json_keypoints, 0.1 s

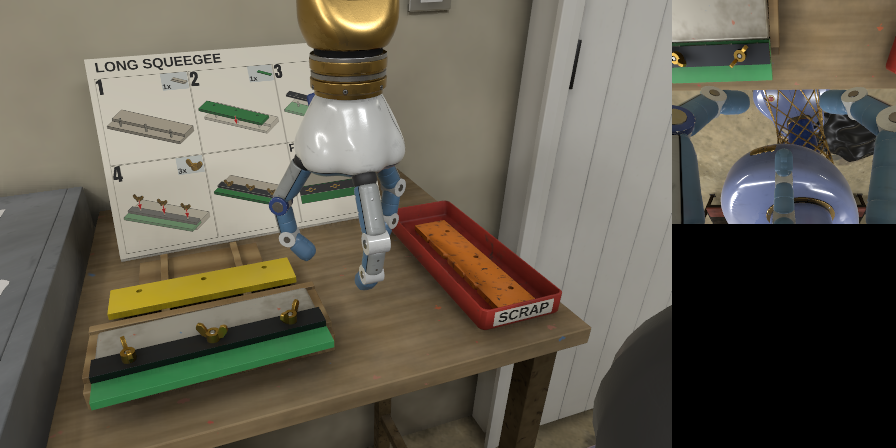R 377 -58 144, 1 0 -100, -73 -68 -1, 66, tips 0 -40 143, 36 21 143, -36 21 143. Base. Camera 57 170 381, 74 -49 -46, -57 -82 -2
{"arm": {"points": [376.1, -58.6, 263.7, 408.5, -29.1, 144.1, 345.5, -87.4, 143.4], "thumb": [0.0, -40.2, 142.8], "index": [35.8, 20.8, 143.5], "middle": [-35.8, 20.5, 143.2]}, "base": [0.0, 0.0, 0.000]}

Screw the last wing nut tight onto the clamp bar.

{"arm": {"points": [349.8, -79.5, 297.8, 381.3, -29.7, 177.8, 318.0, -129.2, 177.8], "thumb": [0.0, -58.7, 146.4], "index": [52.3, 30.3, 146.7], "middle": [-52.3, 30.1, 146.4]}}
